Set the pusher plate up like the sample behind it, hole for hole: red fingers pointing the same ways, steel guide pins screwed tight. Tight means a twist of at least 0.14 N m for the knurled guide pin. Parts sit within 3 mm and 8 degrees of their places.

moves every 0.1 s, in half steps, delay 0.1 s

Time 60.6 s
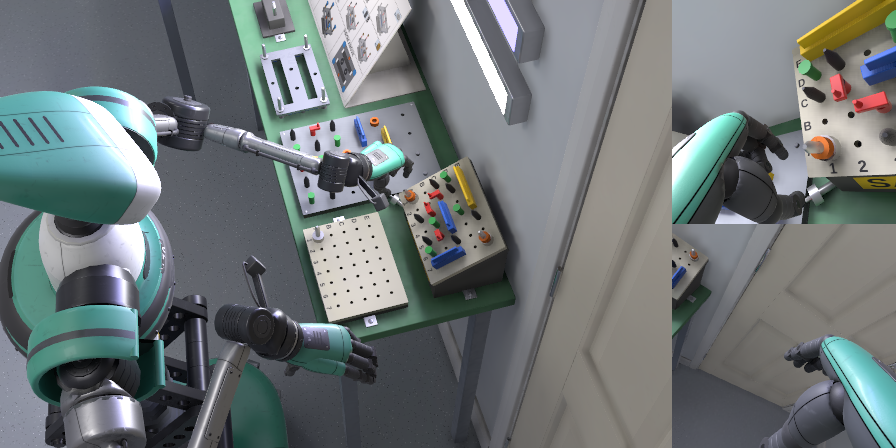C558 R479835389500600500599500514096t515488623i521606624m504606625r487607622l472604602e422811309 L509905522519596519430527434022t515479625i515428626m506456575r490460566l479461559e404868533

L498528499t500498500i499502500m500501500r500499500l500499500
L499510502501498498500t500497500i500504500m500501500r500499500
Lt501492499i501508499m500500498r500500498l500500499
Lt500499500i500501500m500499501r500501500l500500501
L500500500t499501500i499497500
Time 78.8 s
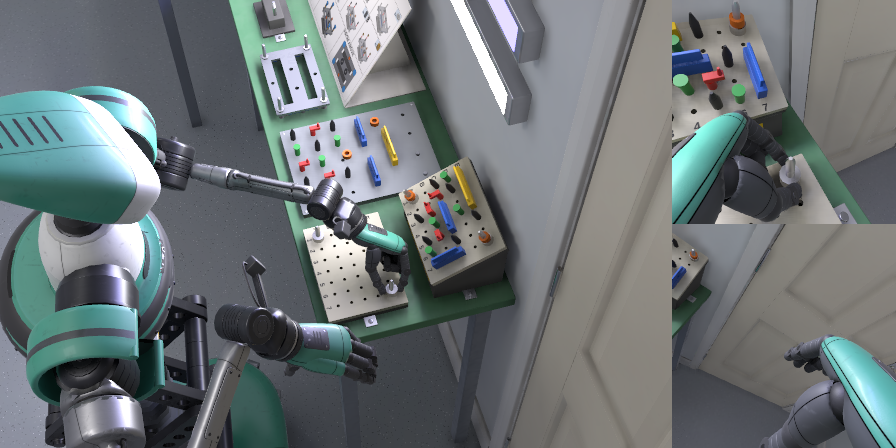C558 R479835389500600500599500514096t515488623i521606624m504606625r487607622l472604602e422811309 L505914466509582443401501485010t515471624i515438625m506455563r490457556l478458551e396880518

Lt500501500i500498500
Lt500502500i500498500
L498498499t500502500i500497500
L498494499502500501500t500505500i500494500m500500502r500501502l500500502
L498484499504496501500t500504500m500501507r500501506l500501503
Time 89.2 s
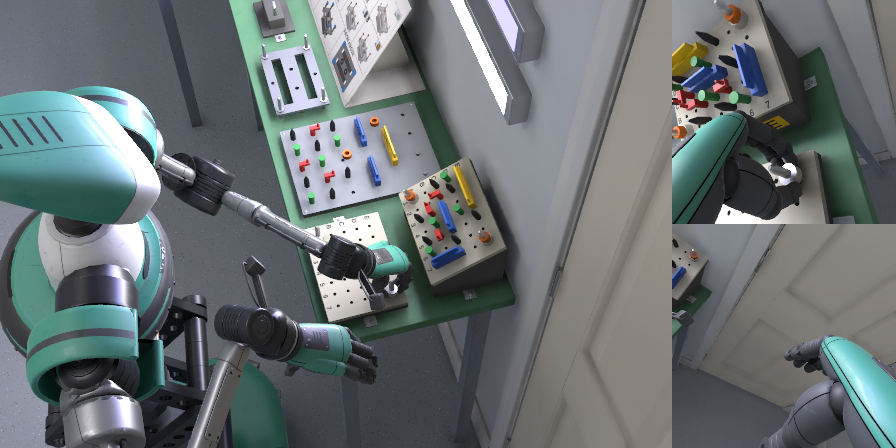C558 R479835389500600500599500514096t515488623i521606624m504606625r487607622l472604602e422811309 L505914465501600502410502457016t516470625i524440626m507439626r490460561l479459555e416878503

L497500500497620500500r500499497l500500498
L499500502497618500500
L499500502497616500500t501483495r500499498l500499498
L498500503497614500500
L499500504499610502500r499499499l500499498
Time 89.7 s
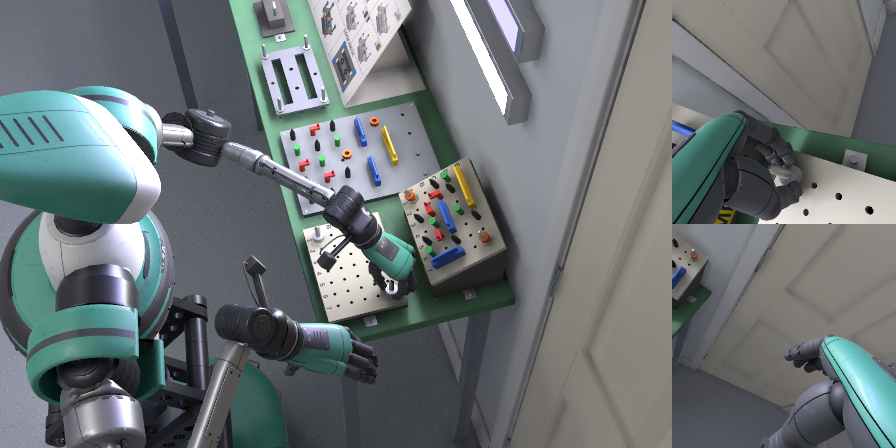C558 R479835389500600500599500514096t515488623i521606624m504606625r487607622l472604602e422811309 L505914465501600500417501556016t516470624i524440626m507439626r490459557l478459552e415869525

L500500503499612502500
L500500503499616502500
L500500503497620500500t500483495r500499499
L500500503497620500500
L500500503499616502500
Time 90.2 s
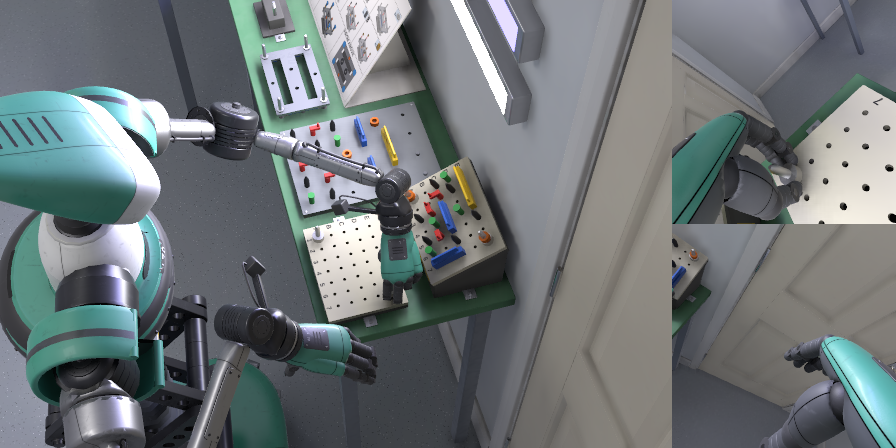C558 R479835389500600500599500514096t515488623i521606624m504606625r487607622l472604602e422811309 L505914465501600499502501600016t516470624i524439626m507439626r490458556l478458551e430860521

L502500501500610503500
L502500501502596501500t500488497i498507498m499507498
L502498501502560501500t500497499i499502499m500502499
L500500503502526501500t500501500i500499500m500499500
L500500503t499501500i500499500m500499500
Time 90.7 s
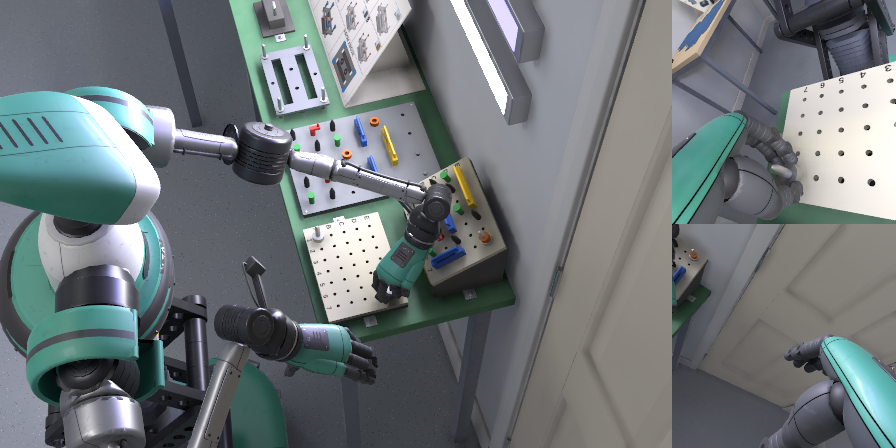C558 R479835389500600500599500514096t515488623i521606624m504606625r487607622l472604602e422811309 L505913465499600499570502571017t517470624i524438626m506438626r490458556l478458550e448847498

Lt499502500i500499500m500498500
Lt499503500i500498500m500498500
Lt500506500i500493499m500493499r500501502l500501501
Lt499506500i499490499m500491499r500501504l500501503
Lt499504500i499493499l501502506
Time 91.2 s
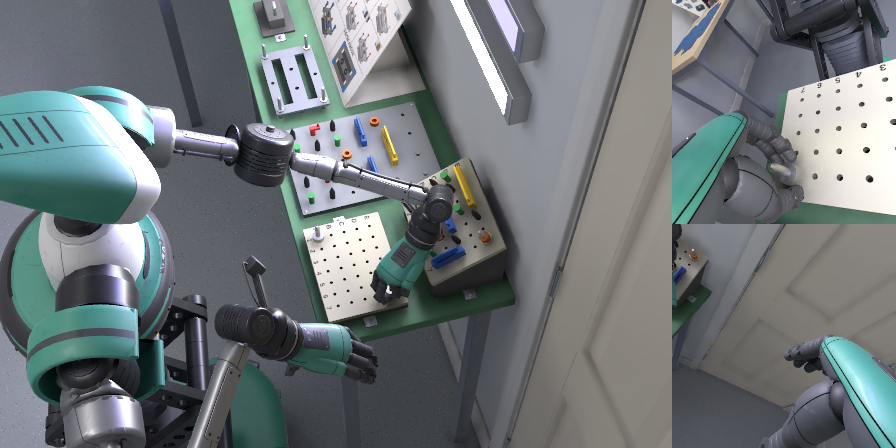C558 R479835389500600500599500514096t515488623i521606624m504606625r487607622l472604602e422811309 L505914466499600499571501570028t516475625i524433626m506432626r490458557l478459551e448846496

Lm500497500r500501507l500501504
Li500501500m500501500r500501505
L498498499500474500500r500501505l500500502
L498494499500436500500r500500502e458540591
L498492503500408500500r500500502
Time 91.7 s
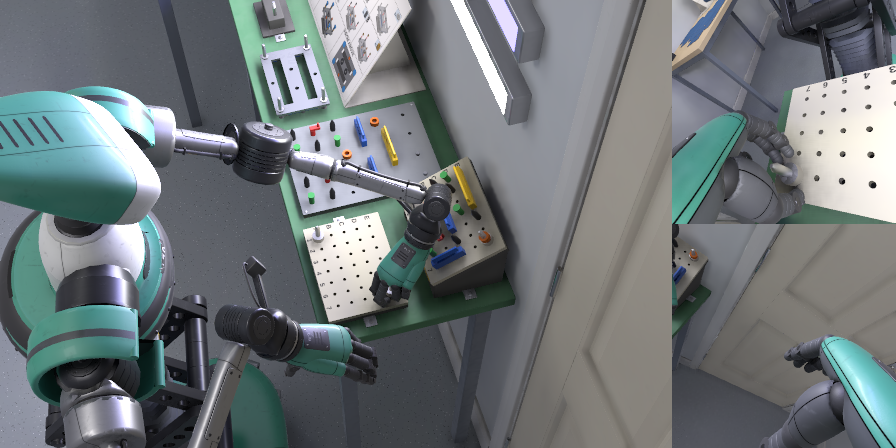C558 R479835389500600500599500514096t515488623i521606624m504606625r487607622l472604602e422811309 L505913465499600500562501578035t515478624i524429625m506428625r490460565l478460557e447847498

L498494503500392500500l500500502
L499498502498382499500
L497498500498380499500
L497498498498382499500
L496498495498384499500l501501501e418550525
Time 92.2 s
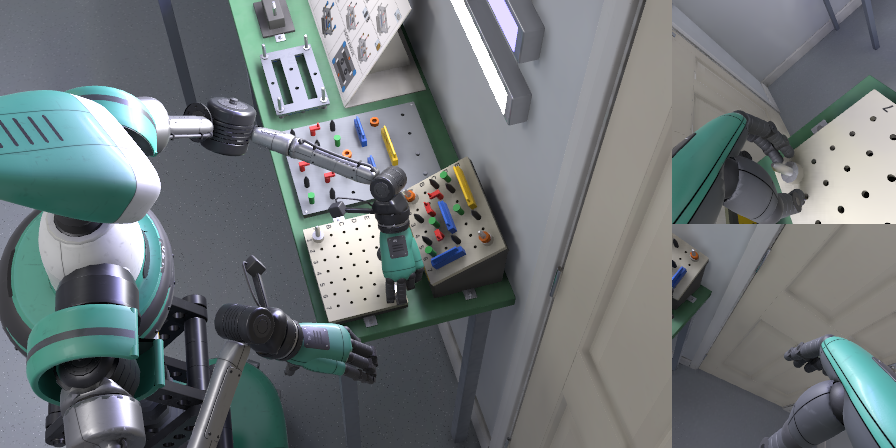C558 R479835389500600500599500514096t515488623i521606624m504606625r487607622l472604602e422811309 L505913466500600500471500596034t515478624i524429625m506429625r490460566l478460559e429859524

L498498496497384498500e426562494
L498498499500382497500
L501498498501382498500t500497500i500502500m500502500
L502500497501380498500t500495500i500505500m500505500
L501502498501378498500t500495500
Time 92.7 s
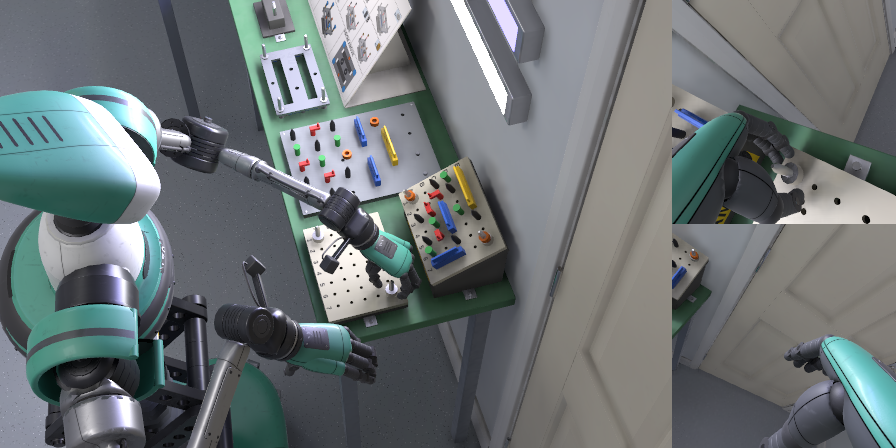C558 R479835389500600500599500514096t515488623i521606624m504606625r487607622l472604602e422811309 L505913465500600500404500526032t515477624i524430625m506430625r490460566l479461560e413872523

L501504498501376498500t500495500i500505500m500505500
L501504498503376500500t500495500i500505500m500505500e530518397
L500504497503378500500t500495500i500505500m500505500e549498399
L501500498506382499500t500496500i500505500m500505500
L500498497503422500500t501498499i500501499m500501499
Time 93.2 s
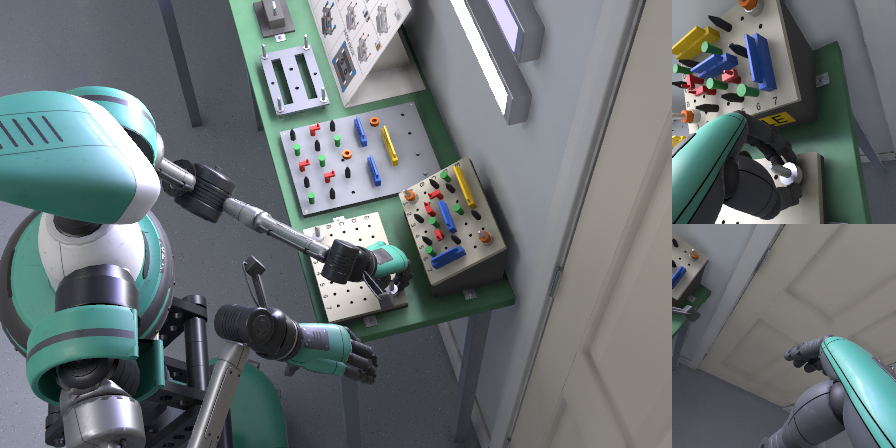C558 R479835389500600500599500514096t515488623i521606624m504606625r487607622l472604602e422811309 L505914465501600500430501428019t514471625i524437626m506437626r490460566l479461560e417879499

Lt502491497i499503499m500503498r500500498l500500499
L500500500502496501500t503485495i498506497m500507496r500500497l500500497
L499498502502508501500t503482495i498508498m500509497l501500497
L499498502500544500500t503484495r500500497
L499498502500588500500t502484495m499508497r500500497l501499497e468508589
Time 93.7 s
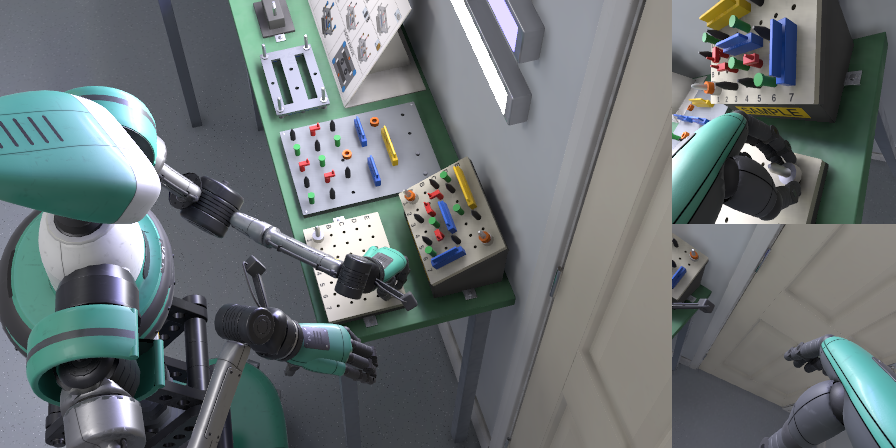C558 R479835389500600500599500514096t515488623i521606624m504606625r487607622l472604602e422811309 L505914465501600501445501416017t515469624i523438625m507437625r490460564l479461557e421878490

L499498502500614500500e457504606
L499500502500620500500r500500497
L499500502498620499500i499508497r500500497l500500498
L499500502498620499500
L500500500497620500500t500484495r500499497l500500498
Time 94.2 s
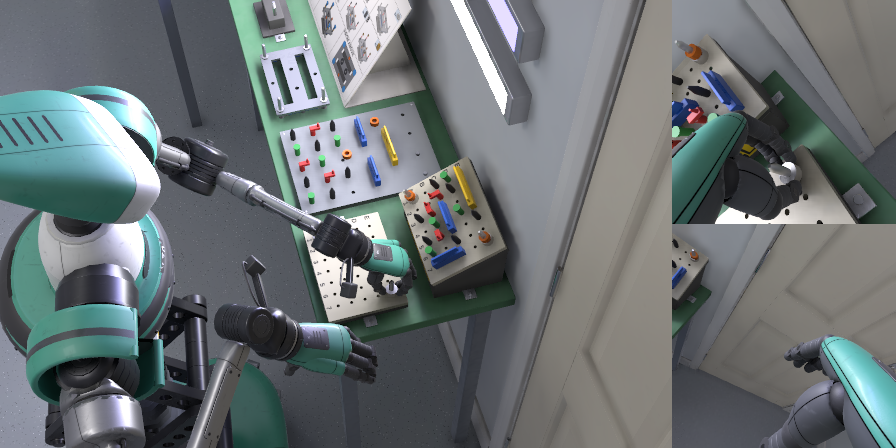C558 R479835389500600500599500514096t515488623i521606624m504606625r487607622l472604602e422811309 L505914465501600501400501499016t516469624i523437625m506438625r490460559l479460554e412877513

L500500500497618500500
L500498503497614500500
L500498503497610500500r499499499l500499499
L502500501497612500500
L502500501497616500500
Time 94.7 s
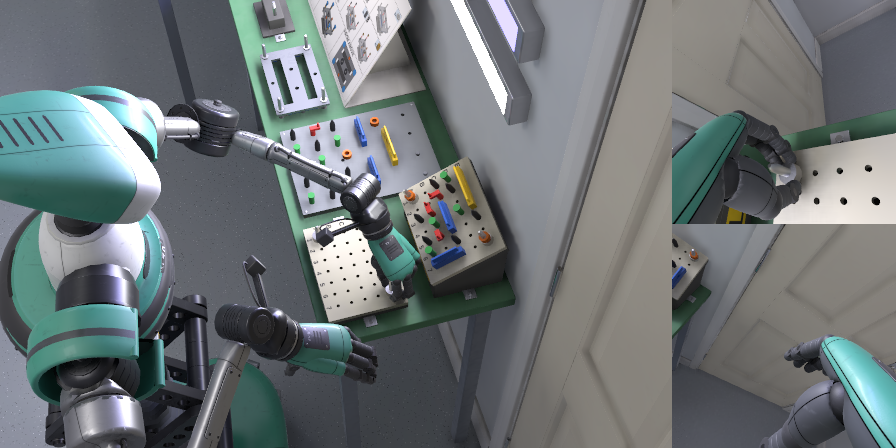C558 R479835389500600500599500514096t515488623i521606624m504606625r487607622l472604602e422811309 L505914466501600500445500584016t516469624i524437625m506438625r490459557l479459552e419865527

L502500501497620500500t499485495r500498499l500499499
L500500500499622502500
L501500498499616502500
L501500498499608502500
L500498500499592502500t500490497i499506498m500505498
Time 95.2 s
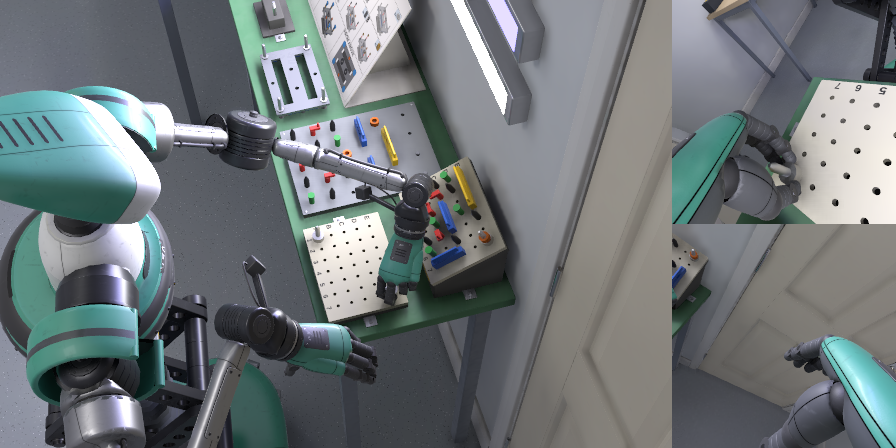C558 R479835389500600500599500514096t515488623i521606624m504606625r487607622l472604602e422811309 L505914465500600499543501590016t515469624i524437625m506438625r490457556l478458551e439855511

L500498500502558501500t500498500i500501500m500501500
L498498499502524501500t500501500i500499500m500499500
Lt500501500i500499500m500498500
Lt499501500i500498500m500498500
Lt499502500i500497500m500497500
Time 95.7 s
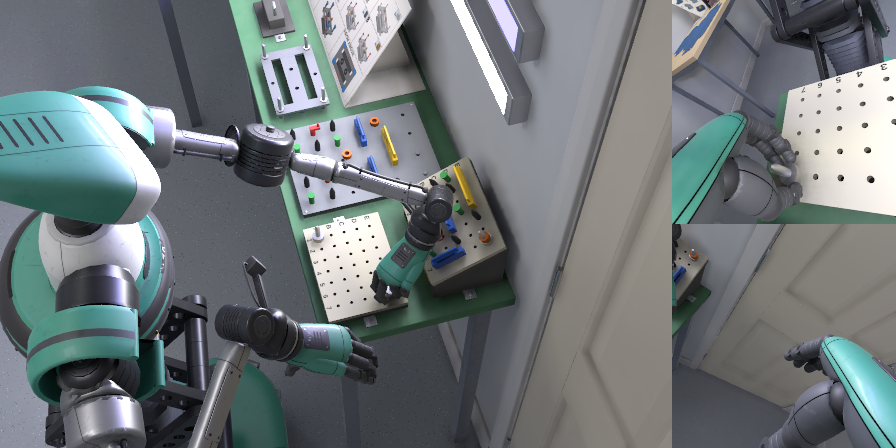C558 R479835389500600500599500514096t515488623i521606624m504606625r487607622l472604602e422811309 L505914465499600499571502570020t516471624i524436625m506436625r490457556l478458551e448846496

Lt499506500i500494500m500493500r500501502l500501501
L500500500t500506500r500503504l501502505
Li500496500r500501505l500501504
L500498500500486500500r500501503l501502504
L500494500500454500500r500499504l500501504e471530571
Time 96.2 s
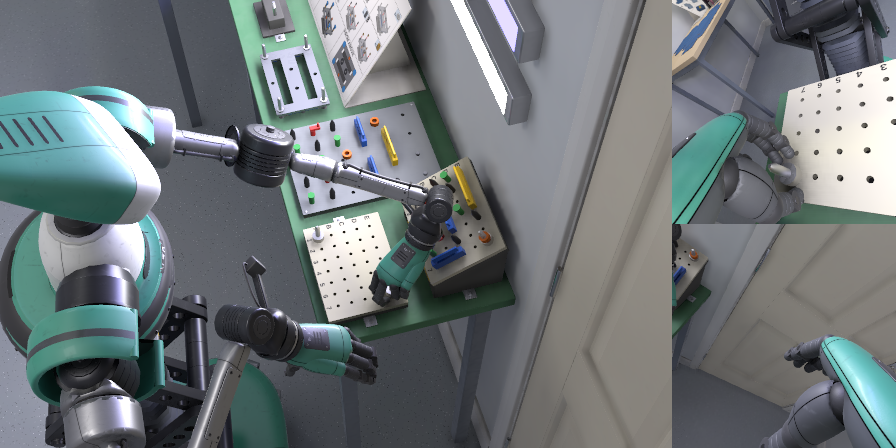C558 R479835389500600500599500514096t515488623i521606624m504606625r487607622l472604602e422811309 L505914465499600499571502571033t515477624i524429625m506429625r490459560l478460555e448846496

L498492503500422500500m501500500l501501504
L496494505500400500500r500499503
L498496503500388500500r500500502
L497498500498382499500l500500501
L497498498498382499500r500501501
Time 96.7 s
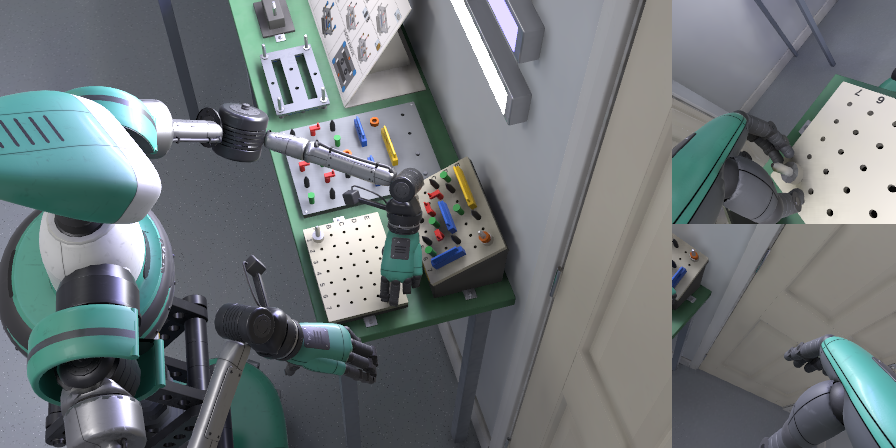C558 R479835389500600500599500514096t515488623i521606624m504606625r487607622l472604602e422811309 L505913466499600500502500600034t515478624i524429625m507429625r490458564l479461559e435857518

L496498495498384499500r500501501e417540543
L498498496498384499500e422556506
L500500497500382497500r500501501
L501500498500382497500
L501498498500382497500t500495500i500505500m500505500
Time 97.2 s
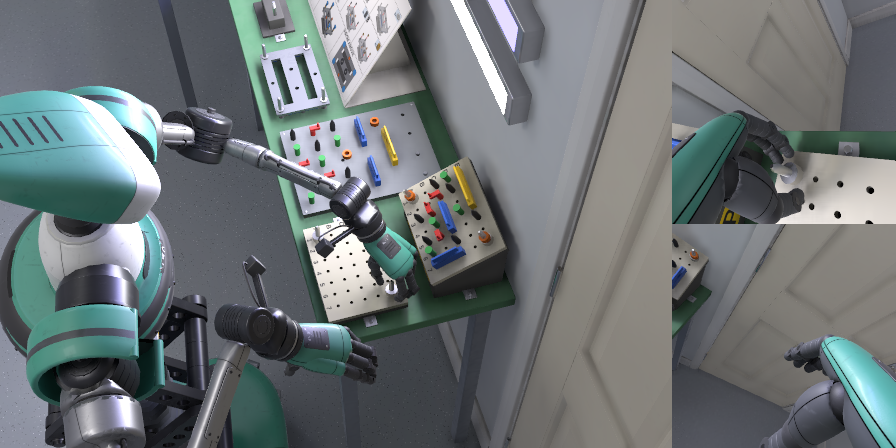C558 R479835389500600500599500514096t515488623i521606624m504606625r487607622l472604602e422811309 L505913465500600500416500554034t515478624i524429625m507429625r490460566l479461559e416868526

L501502498501380498500
L501504498503378500500t500495500m500505500
L501506498503376500500t500496500i500505500m500505500
L500506497503376500500t500496500i500505500m500505500e542508396
L500502497503378500500t500496500i500505500m500505500
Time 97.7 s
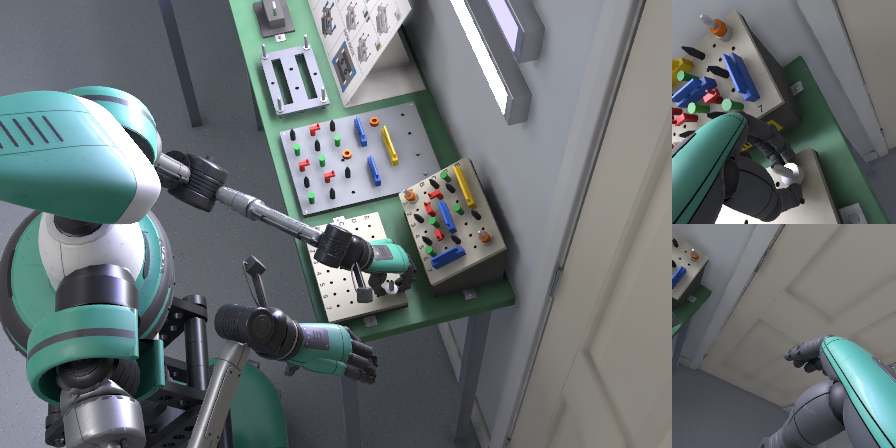C558 R479835389500600500599500514096t515488623i521606624m504606625r487607622l472604602e422811309 L505914465501600500412501453021t515472624i524435625m507436625r490460566l479461559e413880506

L501498498503400500500t500499500i500501500m500501500
L500498497502446501500t502491498i499502499m499503499r500500498l500500499
Lt503485495i499505498m499506497r500500497l501500497
L500500500502502501500i499506498
L499500502502524501500t502485496i499507498m500509497r500500497l501499497
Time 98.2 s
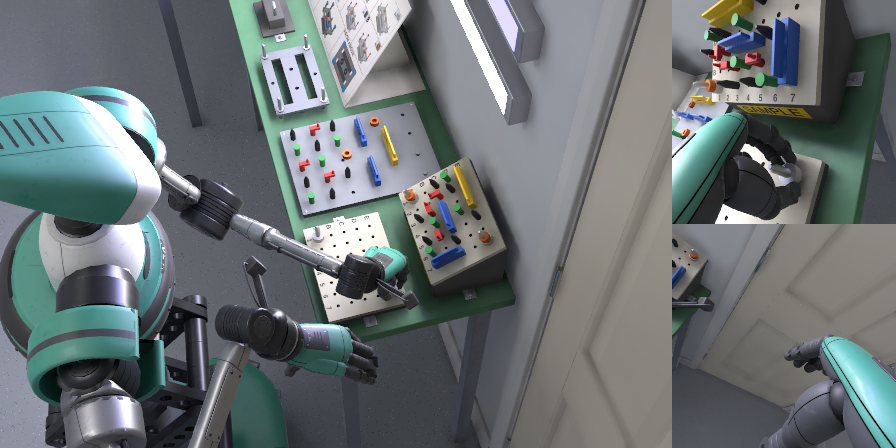C558 R479835389500600500599500514096t515488623i521606624m504606625r487607622l472604602e422811309 L505914465501600501449501414017t515469624i524438625m506437625r490460564l479461558e420878489

L499500502500566500500i499507498r500500497l501499497e477506570
L499500502500602500500t501485496i499508498m500508497
L499500502500620500500t501483495r500500497l500500498e456500607
L499500502500622500500l500500498
L499500502498622499500r500499497l500500498
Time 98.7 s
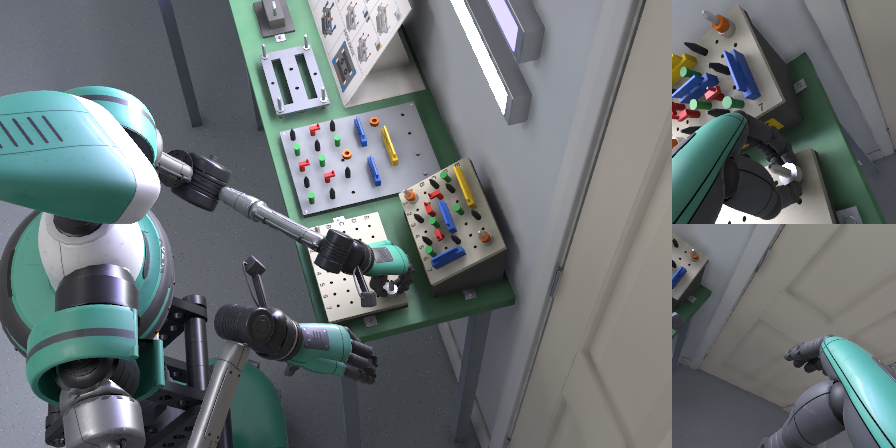C558 R479835389500600500599500514096t515488623i521606624m504606625r487607622l472604602e422811309 L505914465501600501405501469016t516469624i524438625m506438625r490460560l479460554e414879506

L499500502498620499500
L499500502497618500500
L499500502497614500500m499509496r499499498l500499499
L500500503497612500500
L502500501497610500500
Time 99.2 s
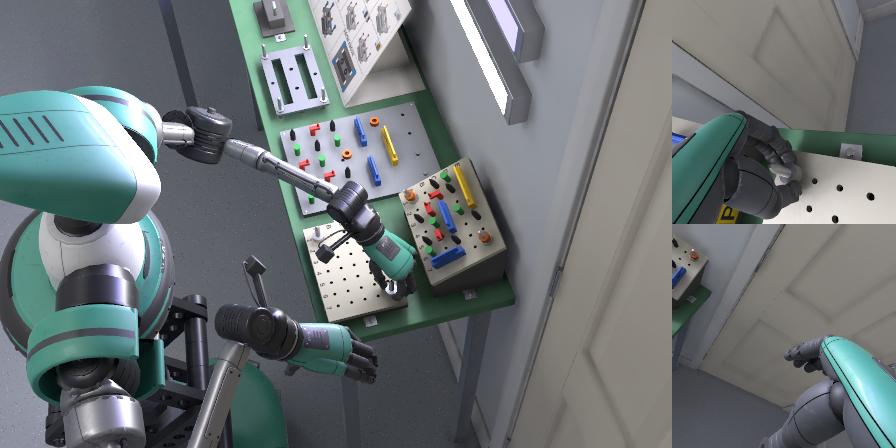C558 R479835389500600500599500514096t515488623i521606624m504606625r487607622l472604602e422811309 L505914465501600500424501565016t516469624i524438625m506438625r490459557l479460552e415868526

L502500501499614502500t500484495r500498499l500499499
L502500501499618502500
L502500501497622500500
L500500500497620500500
L500500500499614502500
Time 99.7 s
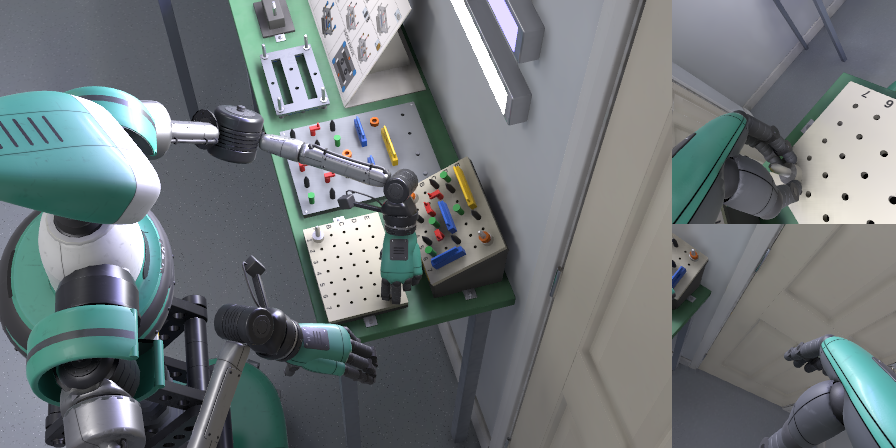C558 R479835389500600500599500514096t515488623i521606624m504606625r487607622l472604602e422811309 L505914466500600499515501599016t516469624i524438625m505438625r490457556l478458551e433859519

L500500500502606501500t499486496m500508497
L500500500502576501500t499494498i499503499m500503499
L500500500502538501500t500501500i500499500m500499500
Lt500501500
Lt500501500i500498500m500498500
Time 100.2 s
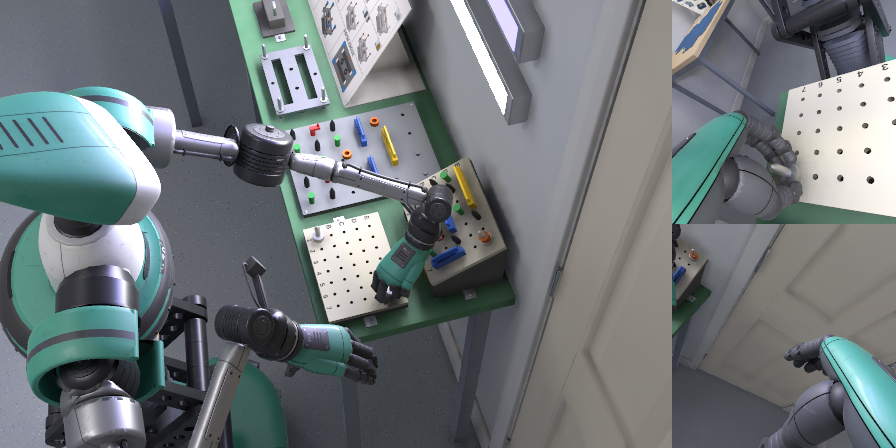C558 R479835389500600500599500514096t515488623i521606624m504606625r487607622l472604602e422811309 L505914465499600499571501571018t516470624i524437626m505437625r490457556l478458551e448847497

Lt500502500i500498500m500498500
L500500500500500500500t500504500i500496500m500496500
Lt499507500i500493500m500492500r500502504l500501504
Lm501494500r500501504l500501503
Lr500502507l501502506
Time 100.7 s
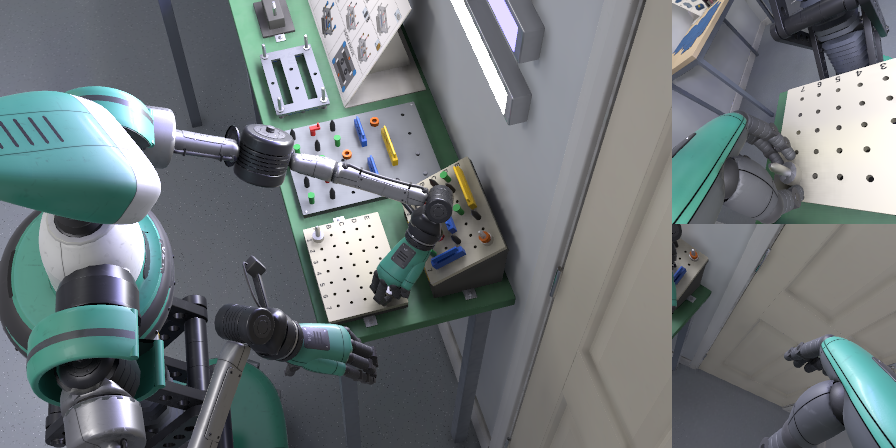C558 R479835389500600500599500514096t515488623i521606624m504606625r487607622l472604602e422811309 L506914465499600499571501571030t516476624i524431626m505430625r490458558l478459553e448846496

L499496502500474500500l500500503
L497494500500436500500r500500504l500500503e459540590
L498492503500408500500r500500502l500500502
L496494502500392500500r500500502
L497496500498382499500
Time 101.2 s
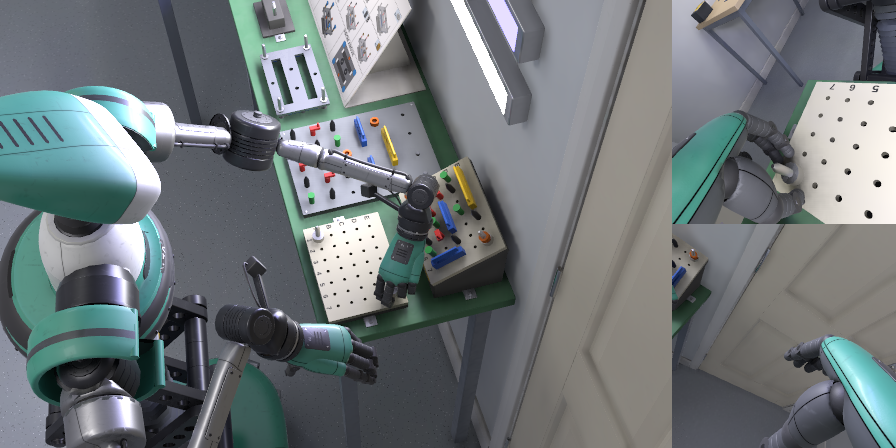C558 R479835389500600500599500514096t515488623i521606624m504606625r487607622l472604602e422810309 L506913466500600500533500595035t515478624i524428626m506429625r490459564l478460558e441853510

L497498500498380499500r500500502l500500501
L497498498498382499500
L498498496498384499500e419552524
L498498496497384498500l501501501e425564493
L498500499498380499500
